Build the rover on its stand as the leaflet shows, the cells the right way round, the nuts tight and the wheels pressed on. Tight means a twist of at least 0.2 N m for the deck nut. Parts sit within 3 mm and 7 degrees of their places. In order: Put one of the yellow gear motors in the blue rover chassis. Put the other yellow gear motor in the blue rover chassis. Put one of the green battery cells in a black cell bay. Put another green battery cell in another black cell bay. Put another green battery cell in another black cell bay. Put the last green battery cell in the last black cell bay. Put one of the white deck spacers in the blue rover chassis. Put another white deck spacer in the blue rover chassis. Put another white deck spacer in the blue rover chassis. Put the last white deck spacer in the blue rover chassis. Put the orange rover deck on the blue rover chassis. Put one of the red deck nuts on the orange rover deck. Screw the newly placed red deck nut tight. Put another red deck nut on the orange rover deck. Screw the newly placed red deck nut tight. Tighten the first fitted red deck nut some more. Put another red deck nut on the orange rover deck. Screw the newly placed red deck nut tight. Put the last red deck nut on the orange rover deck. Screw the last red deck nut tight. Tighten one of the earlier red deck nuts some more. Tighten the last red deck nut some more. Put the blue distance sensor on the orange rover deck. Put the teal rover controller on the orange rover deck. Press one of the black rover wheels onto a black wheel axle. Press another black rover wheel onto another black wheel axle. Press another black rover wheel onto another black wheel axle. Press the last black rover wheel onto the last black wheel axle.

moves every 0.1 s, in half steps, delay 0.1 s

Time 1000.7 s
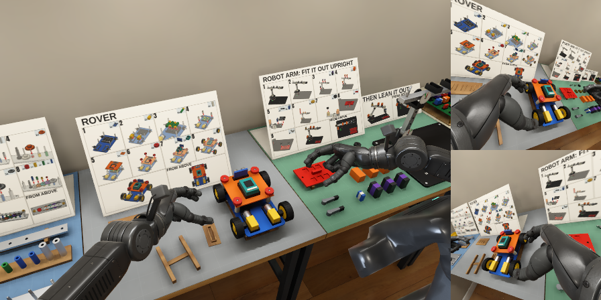C540 R561647402421551466465509593073t515503624i524590625m506591625r490541566l478540560e677632359 L484647371579553531541492409073t514497625i523410626m507409625r490460566l479461559e434606260

hold
L501498498499500502500
hold
hold
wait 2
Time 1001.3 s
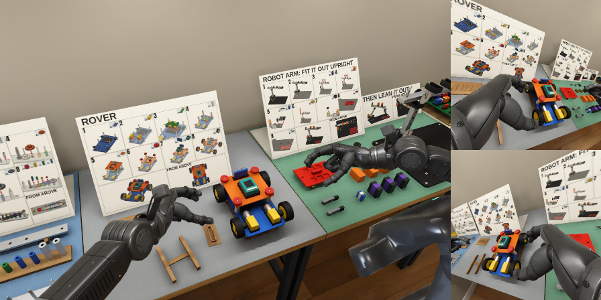C540 R561647402421551466465509593073t515503624i524590625m506591625r490541566l478540560e677632359 L484647371578554531541492409073t514497625i523410626m507409625r490460566l479461559e434605260

hold
hold
hold
hold
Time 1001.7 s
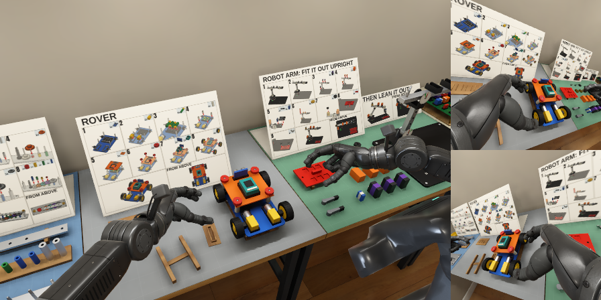C540 R561647402421551466465509593073t515503624i524590625m506591625r490541566l478540560e677632359 L484647371578554531541492409073t514497625i523410626m507409625r490460566l479461559e434605260

hold
hold
hold
hold
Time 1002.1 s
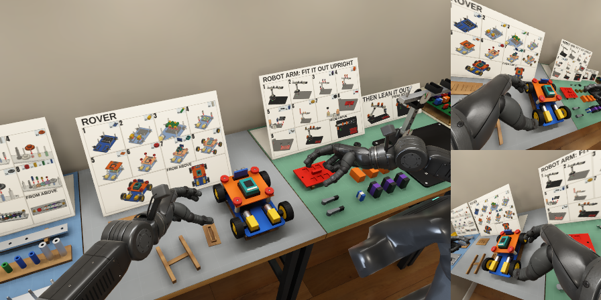C540 R561647402421551466465509593073t515503624i524590625m506591625r490541566l478540560e677632359 L484647371578554531541492409073t514497625i523410626m507409625r490460566l479461559e434605260

done
